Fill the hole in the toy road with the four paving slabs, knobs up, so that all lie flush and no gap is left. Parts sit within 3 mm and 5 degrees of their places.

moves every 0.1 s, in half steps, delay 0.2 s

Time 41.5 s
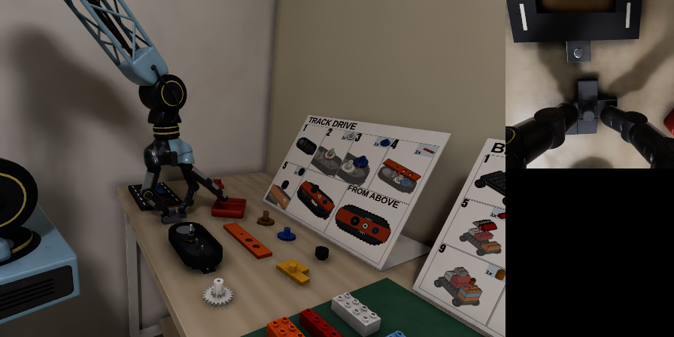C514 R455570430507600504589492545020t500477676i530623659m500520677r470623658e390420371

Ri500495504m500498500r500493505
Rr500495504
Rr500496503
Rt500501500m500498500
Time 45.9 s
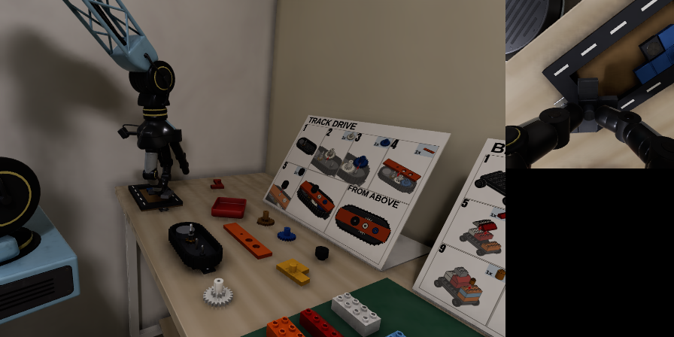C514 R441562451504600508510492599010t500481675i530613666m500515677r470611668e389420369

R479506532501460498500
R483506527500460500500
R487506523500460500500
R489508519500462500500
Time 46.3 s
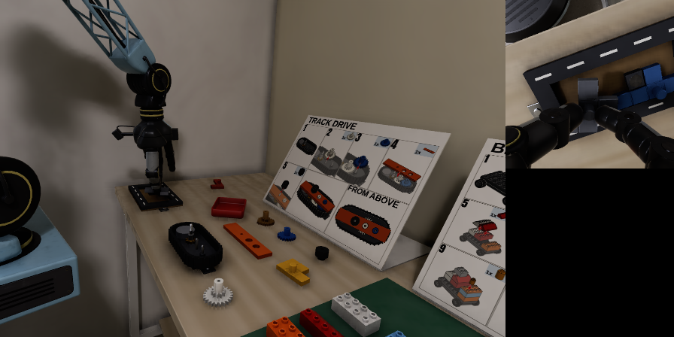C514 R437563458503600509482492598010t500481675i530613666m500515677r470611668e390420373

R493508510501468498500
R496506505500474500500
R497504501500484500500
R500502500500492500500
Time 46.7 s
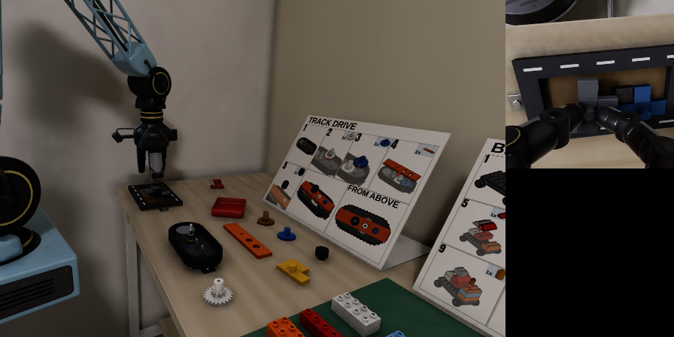C514 R435564461501600509458493590010t500481675i530613666m500515677r470611668e391421377

hold
hold
hold
hold
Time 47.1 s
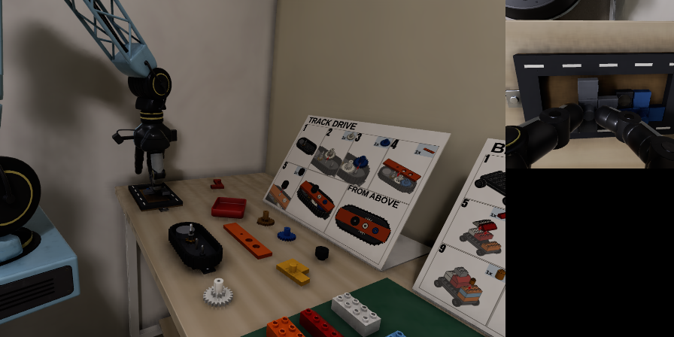C514 R434565461501600509453493588010t500481675i530613666m500515677r470611668e392421378

hold
R500500500
R499502502502500501500
R499504502
R500506500
R500506500
R502506501
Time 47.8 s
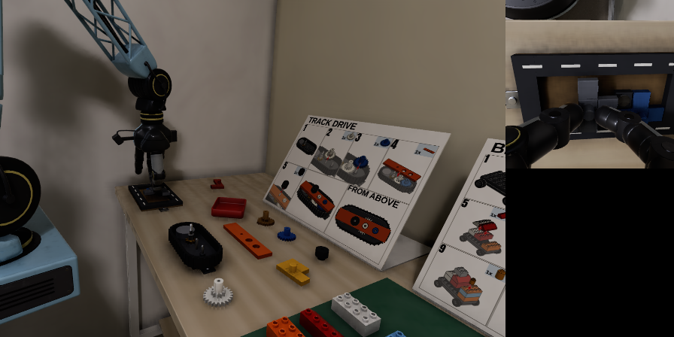C514 R434565462500600510453492588010t500481675i530613666m500515677r470611668e392421378

R502504501
hold
R500502500
hold
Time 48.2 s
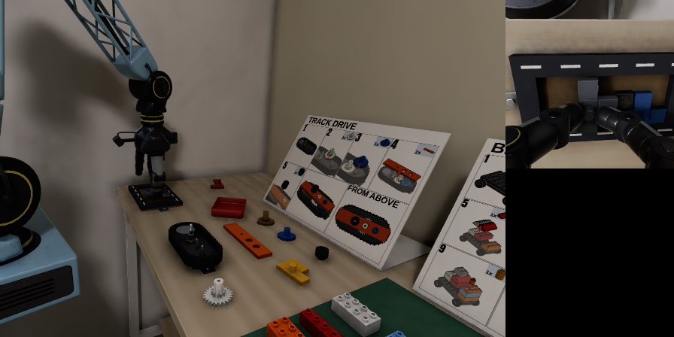C514 R435566462500600509453492588010t500481675i530613666m500515677r470611668e392421379

hold
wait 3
R498502499
R498504499
R500504500
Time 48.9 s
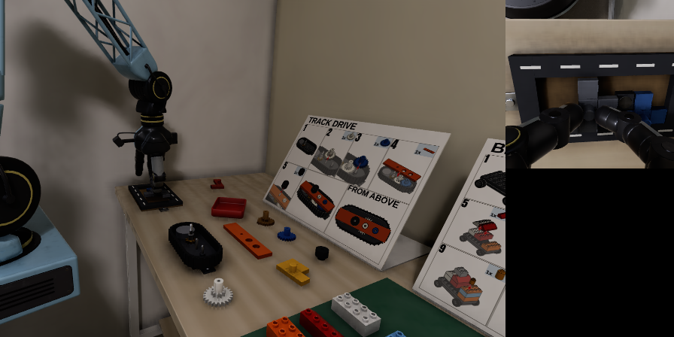C514 R435567462500600510453492588010t500481675i530613666m500515677r470611668e392421380

R503504499
R503504499
R500506500
hold
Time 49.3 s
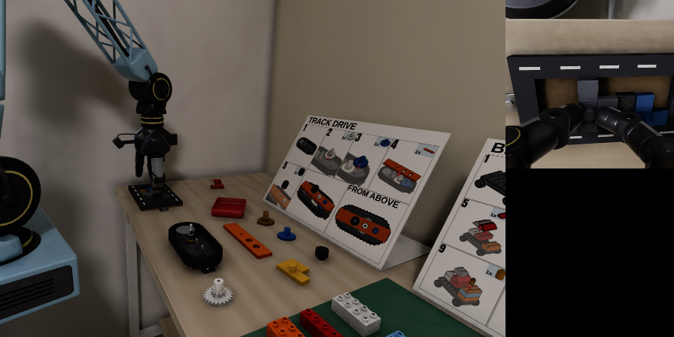C514 R435568462500600510453492588010t500481675i530613666m500515677r470611668e392421380

R500504500
R500504500
R500504500
hold
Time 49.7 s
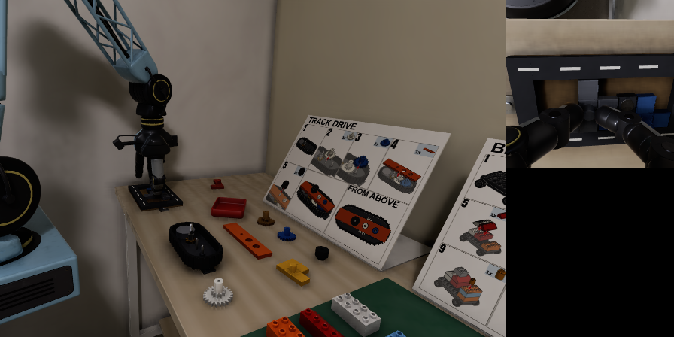C514 R435569462500600510453492588010t500481675i530613666m500515677r470611668e393421381

R500500500
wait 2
R500502500
Rt500501500
Rm500499500
Rt500499500m500501500
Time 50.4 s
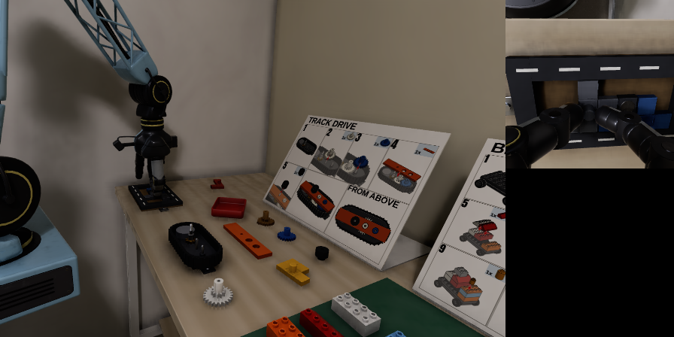C514 R434569462500600510453492588010t500481675i530613666m500515677r470611668e393421382

hold
Rt500498500m500502500
Rm500502500
Rt500497500m500504500
Rt500497500m500505501
Rt500497500m500505501
hold
Rm500503500
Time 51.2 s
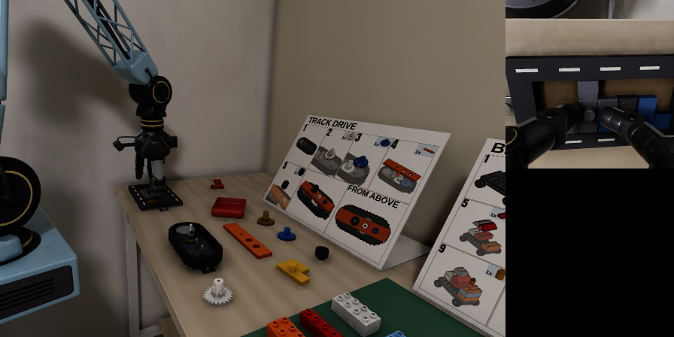C514 R435569462500600510453492588018t500477676i530613666m500519677r470611668e393421382

hold
hold
Rm500499500
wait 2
R500496500m500499500
R500492500m500499500
R500482500i500503498m500500501r500504497
R500474500t500499500i500507494m500501501r500509494
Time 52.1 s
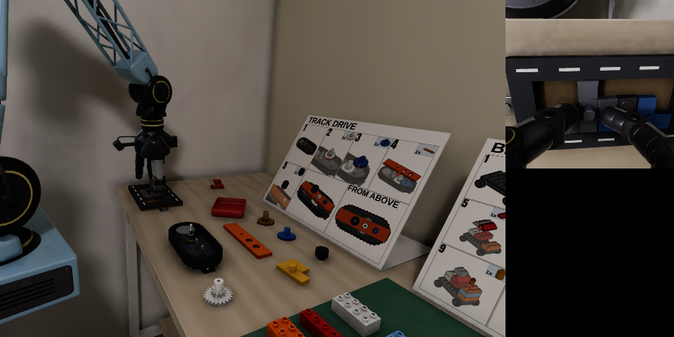C514 R434569462500600510453492588021t500476676i530613666m500520677r470611668e393421382

R503468497i500508493m500502501r500511492
R510470493500502500500i500505496r500509493
R520470485500504500500r500505496
R528472478500508500500r500503497
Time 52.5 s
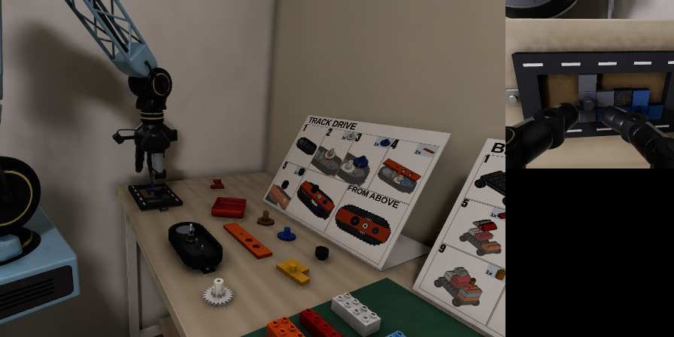C514 R435564462500600510453492588022t500476676i530617664m500521678r470620661e392421378

R541476468500512500500i500505496
R551478461499516502500i500504496
R562482451497518501500r500501499
R570484444497522501500
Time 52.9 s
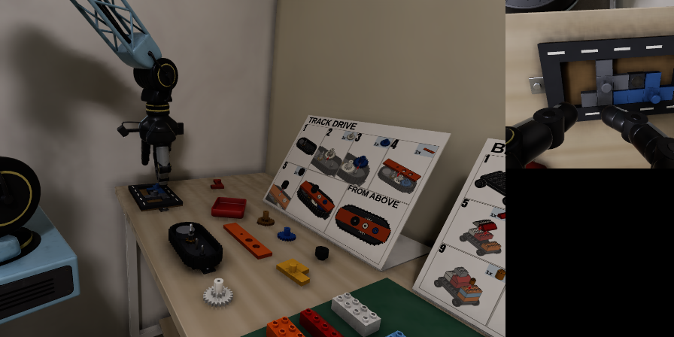C514 R441559457501599510459491591023t500476676i530622660m500522678r470624658e390420372

R575488437498524499500
R579488433500526500500
R581492427500528500500
R583494424499528502500
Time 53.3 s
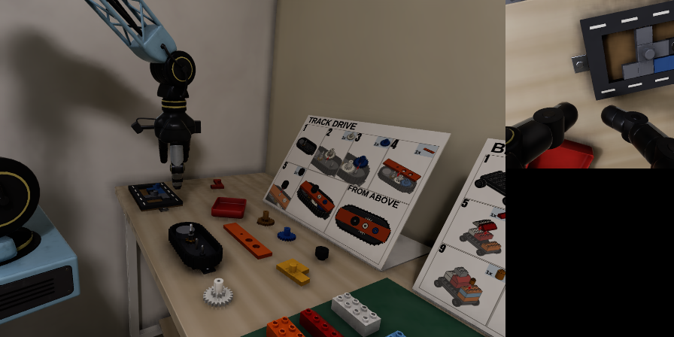C514 R455555445501600509473491596023t500476676i530624657m500522678r470624657e390420369

R581496423497528501500
R581496423498526499500
R580498420498526499500
R580500420498526499500
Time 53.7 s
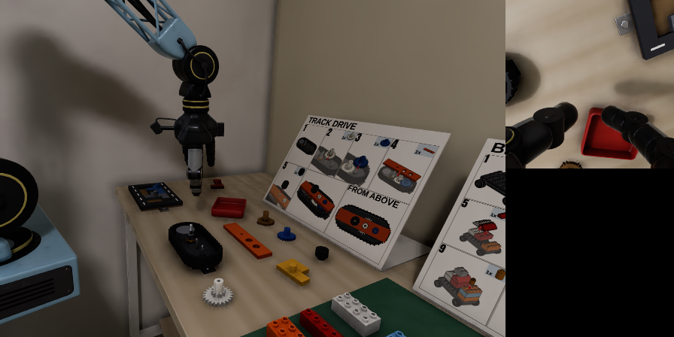C514 R472554430501600510492491599023t500476676i530624657m500522678r470624657e391420369

R582500421497526501500
R579502422497528501500
R580504420498528499500
R577504418498528499500
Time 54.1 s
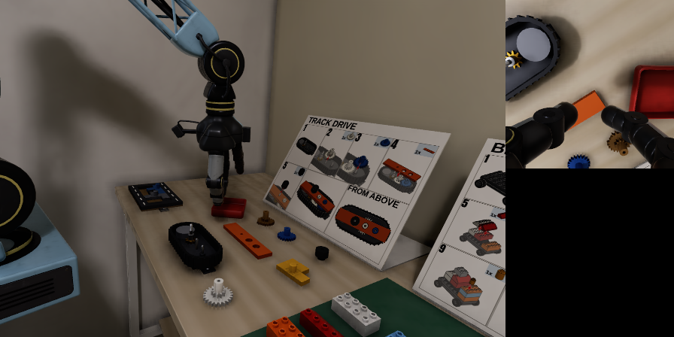C514 R488554414502600509510491599023t500476676i530624657m500522678r470624657e395421373

R576504420498526499500
R574506424498526499500
R570510424498526499500
R566512427498526499500
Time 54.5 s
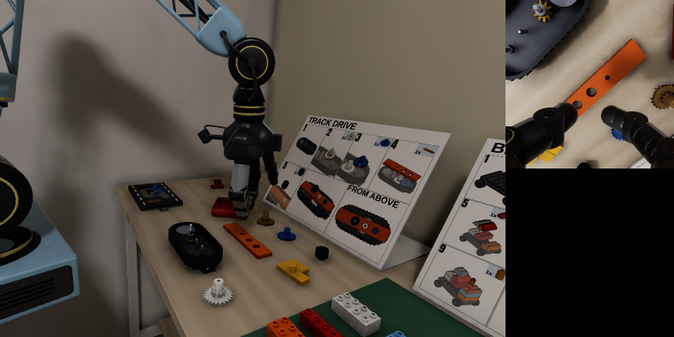C514 R503555398503600508529491595023t500476676i530624657m500522678r470624657e404422380

R559514432497526501500
R552518440499526502500
R544520447500526500500
R537520453498526499500
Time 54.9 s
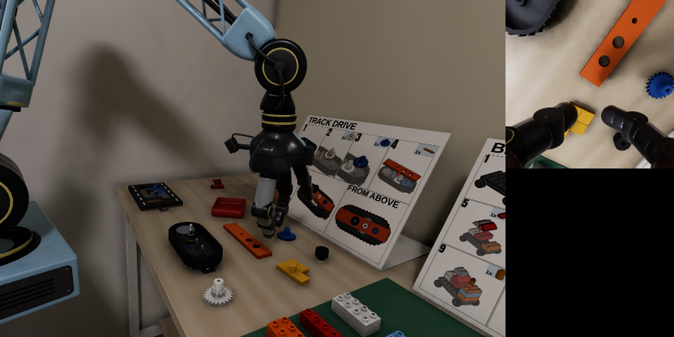C514 R516557384503600507546493589023t500476676i530624657m500522678r470624657e415424386

R527520464498522499500
R521522474498518499500
R514522484500514500500
R508518493500510500500
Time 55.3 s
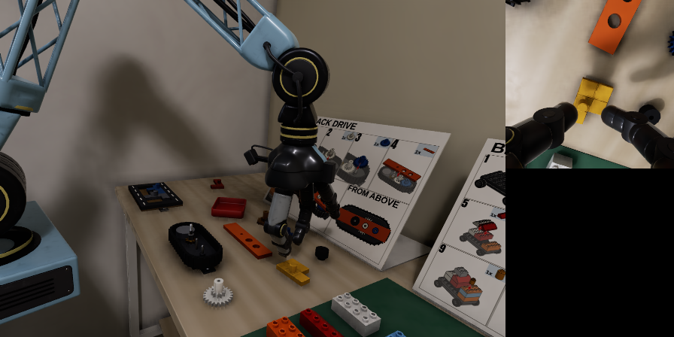C514 R523561375504600506560493580023t500476676i530624657m500522678r470624657e425428390

R503512497
R499506497
R498502499
hold
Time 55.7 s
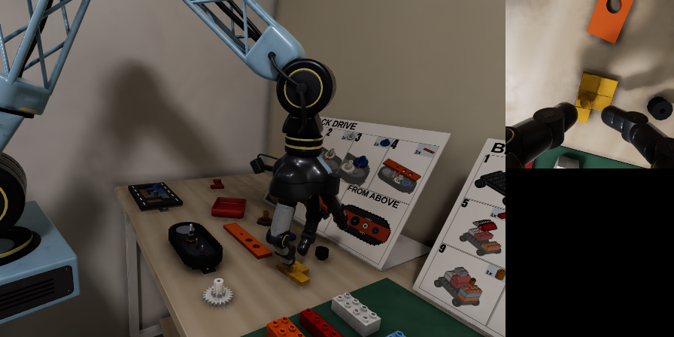C514 R524565373504600506565493576023t500476676i530624657m500522678r470624657e429429392

hold
R500500500
R500502500
R498506499
R496512498
R496516498
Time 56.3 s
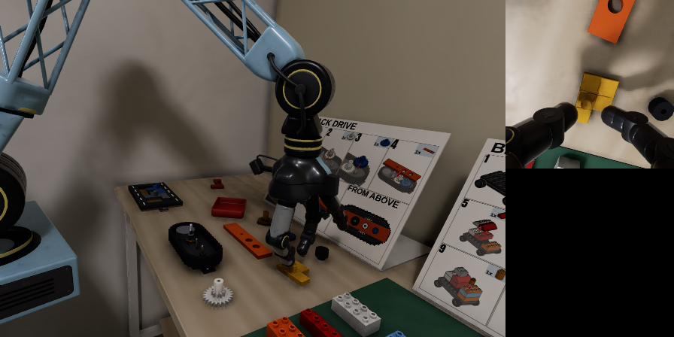C514 R524565373504600506565493576023t500476676i530624657m500522678r470624657e429429392

R498520499
R500518500
R500514500
R500508500
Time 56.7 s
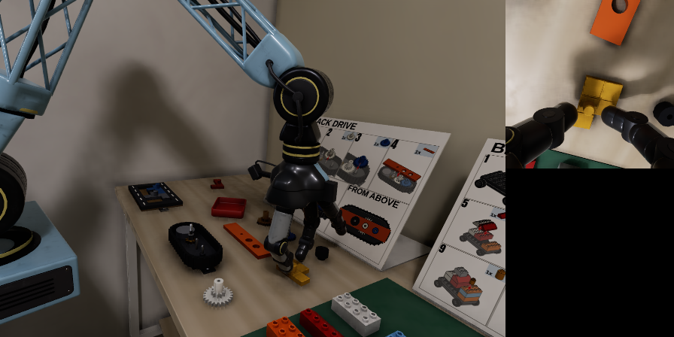C514 R524568373504600506565493576023t500476676i530624657m500522678r470624657e431430392

R500506500
hold
hold
R498500499m500501500
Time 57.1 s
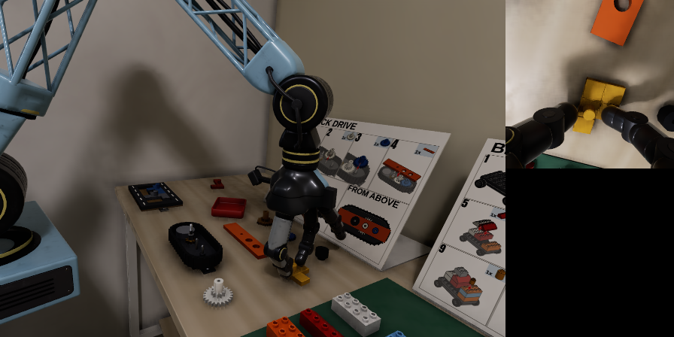C514 R524570373504600506565493576023t500476676i530624657m500522678r470624657e432431393

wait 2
Rm500499500
Rt500503499i500497503m500495498r500497502
Rt500504499i500493506m500494498r500493506
Ri500493506r500492506
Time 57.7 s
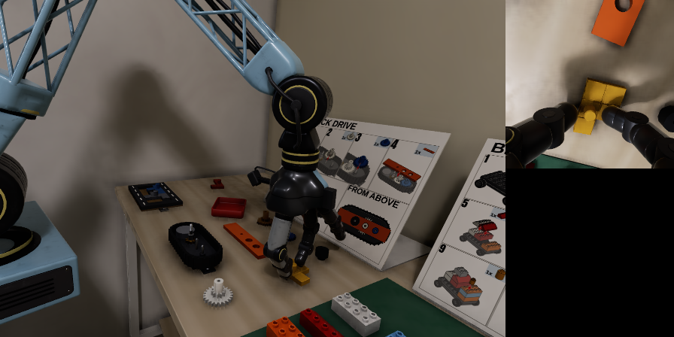C514 R524570373504600506565493576023t500476676i530624657m500522678r470624657e432430393

Ri500492506r500492506
Rt500499501i500505495m500503502r500506495
Rt500501500i500503497m500498500r500505497
Rt500499501i500508494m500502502r500508494
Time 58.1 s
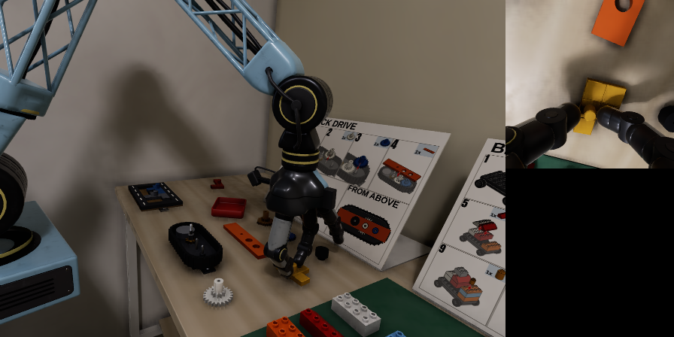C514 R524570373504600506565493576015t500479675i530617663m500517676r470616663e432430393

Rt500503501m500498501r500503497
Rt500504501m500497501
Rm500496500
Rt500506500m500495500
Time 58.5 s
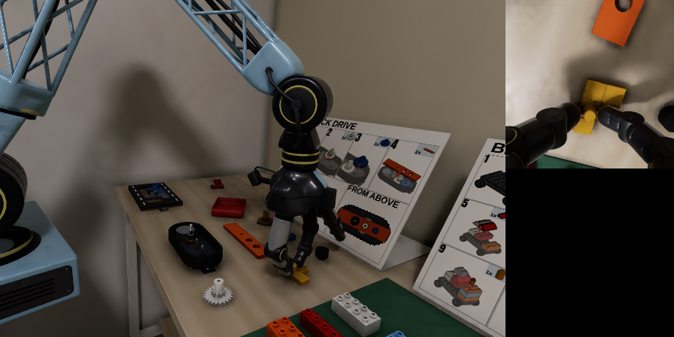C514 R524570373504600506565493576016t500479676i530624657m500518678r470624658e432430393

Rt500506500m500495500
Rt500503499m500496499r500499501
Rt500504498i500497503m500494497r500496504
Ri500494505r500494505
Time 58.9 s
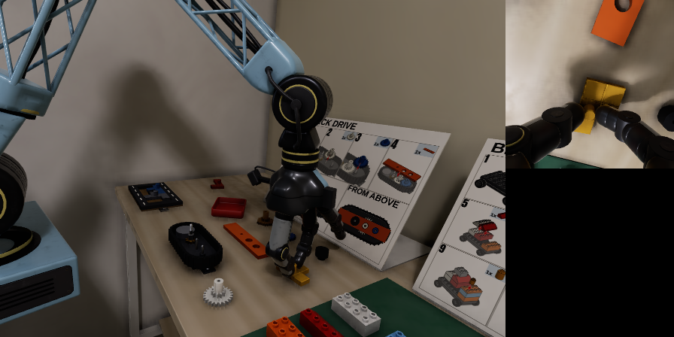C514 R524570373504600506565493576009t500483677i530624658m500515679r470624657e432430393

Ri500492506r500492506
Ri500494505r500492506
Ri500493505r500492506
Ri500492505r500493505
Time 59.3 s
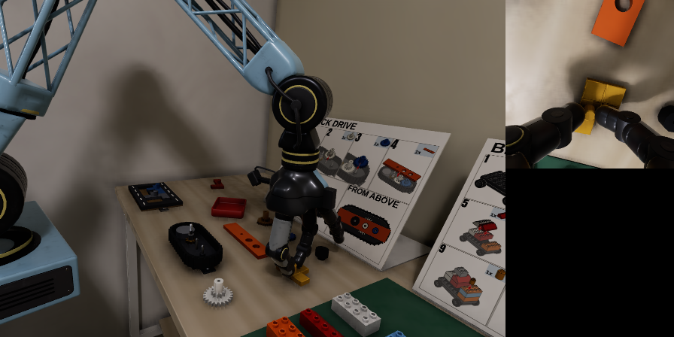C514 R524570373504600506565493576009t500483676i530617663m500515678r470617663e432430393

Ri500496503r500493505
Ri500495503r500494504
Ri500495503
Ri500497502r500497502
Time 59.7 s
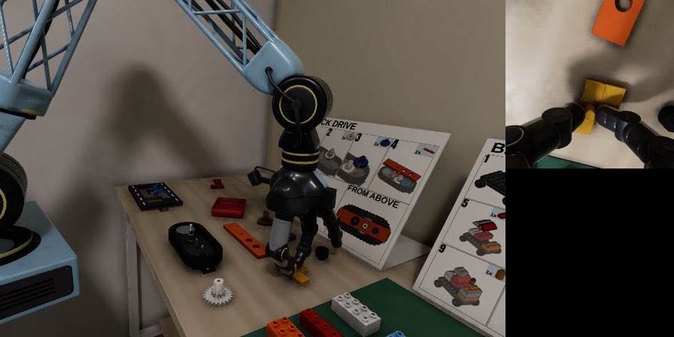C514 R524570373504600506565493576009t500483676i530611668m500515678r470609669e432430393

R499498502i500497502
R499496502
R500492500
R501492498
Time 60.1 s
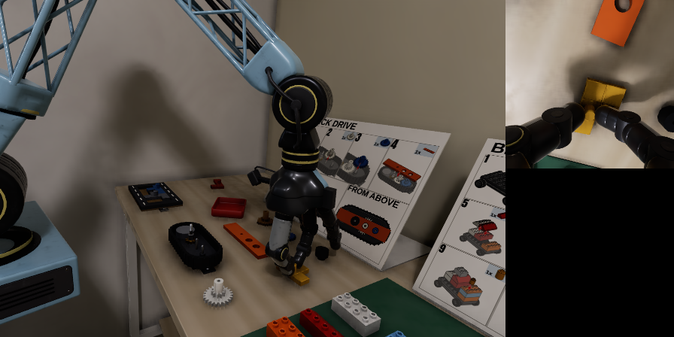C514 R524570373504600506565493576009t500483676i530607670m500515678r470606671e432430393

R500492500
R500492500
hold
hold
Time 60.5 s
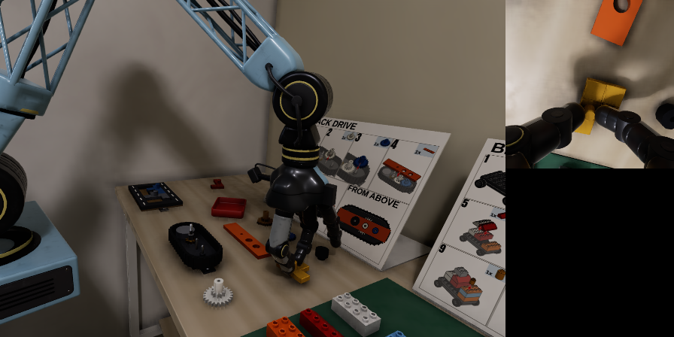C514 R524569373504600506565493576009t500483676i530606671m500515678r470605671e431430392

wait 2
R500498500
R499494502500496500500
R498490504500492500500
R496484505500488500500
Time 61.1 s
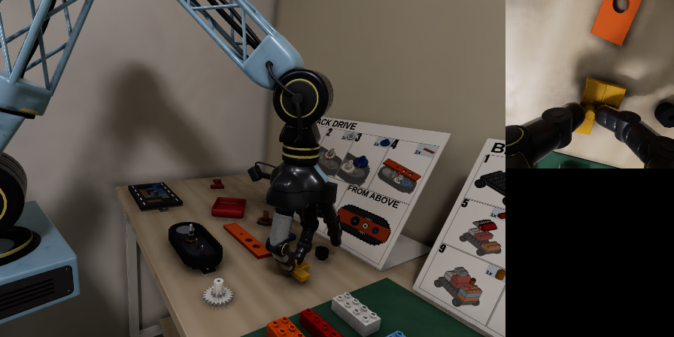C514 R524568373504600506564493576009t500483676i530606671m500515678r470605671e431430392

R491480509500484500500
R484476517500480500500
R477476527500474500500
R467476538500472500500
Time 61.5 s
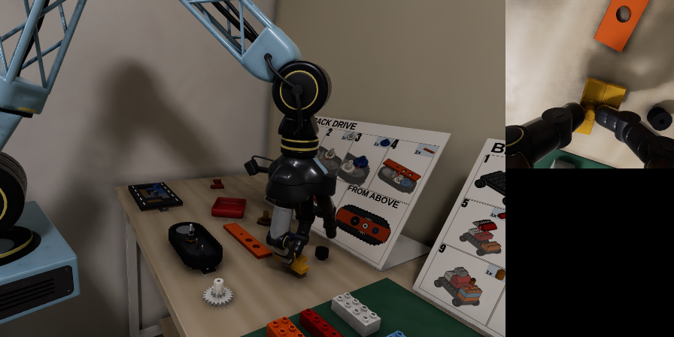C514 R522565374504600506557493582009t500483676i530606671m500515678r470605671e428429391

R457478546500470500500
R448480557500468500500
R438482564500468500500
R432486572502468501500
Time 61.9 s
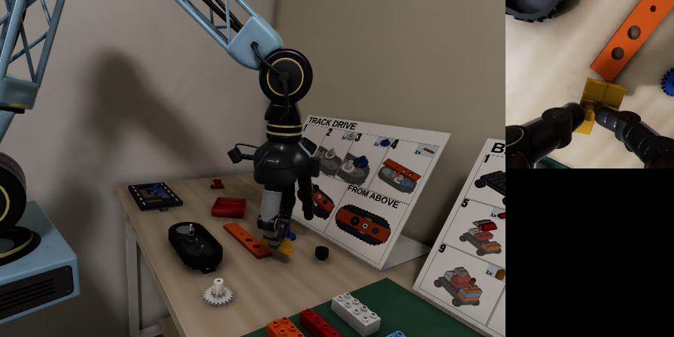C514 R515560382503600506540493592008t500483676i530606671m500515678r470605671e420426387

R426488576502470501500
R422490581502470501500
R416490583499468502500
R413492586501468503500
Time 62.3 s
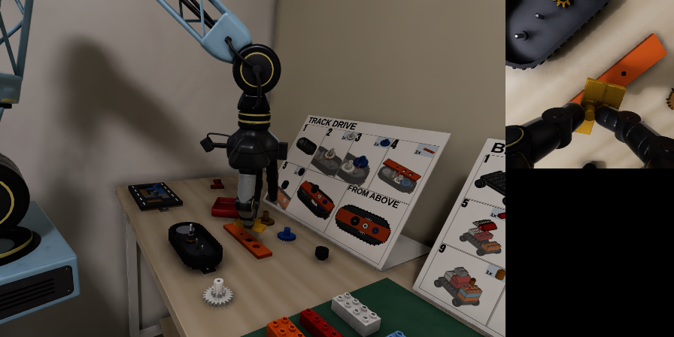C514 R501557397502600507519493598008t500483676i530606671m500515678r470605671e407422381

R413496586501468503500
R411498585502470501500
R410498582502470501500
R408498581502470501500
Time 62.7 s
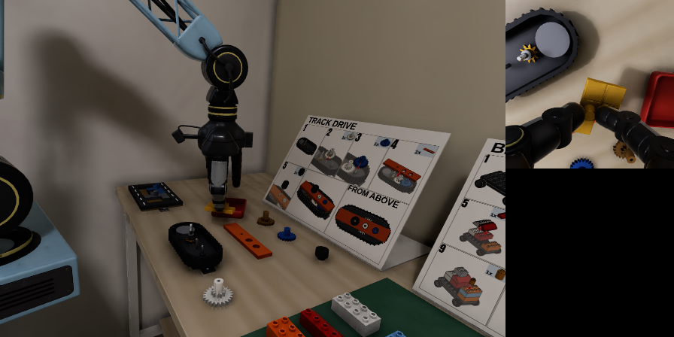C514 R484556414500600507497493600008t500483676i530606671m500515678r470605671e397421375

R410500582501468503500
R413504579501468503500
R418506575501468503500
R423508568502468501500
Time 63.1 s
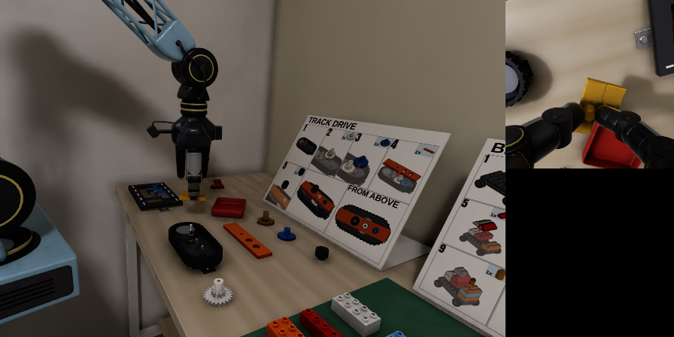C514 R466556430499600507475493597008t500483676i530606671m500515678r470605671e391420370

R428508562502468501500
R438512555504470502500
R445514548503470503500
R456516539501470503500
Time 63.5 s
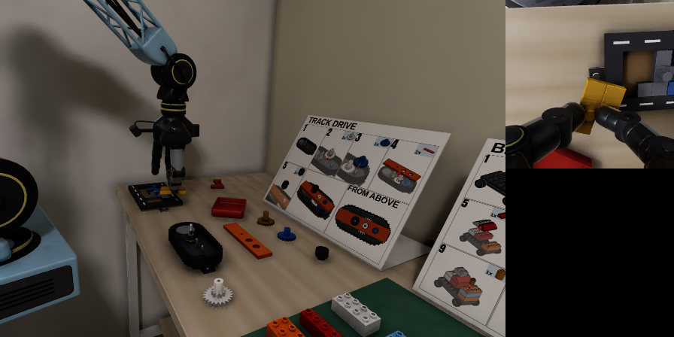C514 R451558443498600506455494589008t500483676i530606671m500515678r470605671e389420370

R464518530502472501500
R473520521502476501500
R483518514502480501500
R492516507500486500500
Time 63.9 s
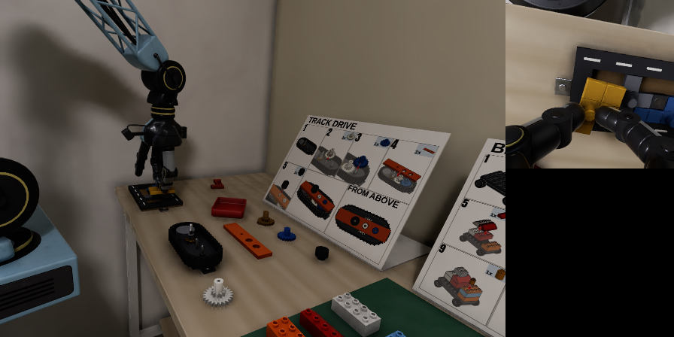C514 R442561451496600506438493578008t500483676i530606671m500515678r470605671e390420373

R497512503500490500500
hold
R499502502502498501500
R500500500
